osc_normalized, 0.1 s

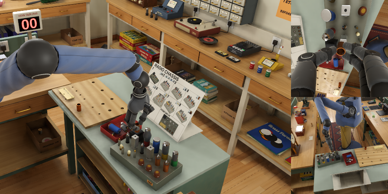R 211 -909 200, 16 1 -99, -74 67 -12, 13, tips 0 -18 176, 15 18 178, -15 17 178. Base. Camera -1025 -982 1127, 85 3 -53, 8 -99 6

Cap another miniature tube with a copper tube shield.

[-0.049, -0.063, -0.047, 0.000, 0.000, 0.000, 1.00, 0.000, 0.006, 0.000, 0.000, 0.000, 0.000, 0.000, -0.007, 0.000, 0.000, 0.000, 0.000]
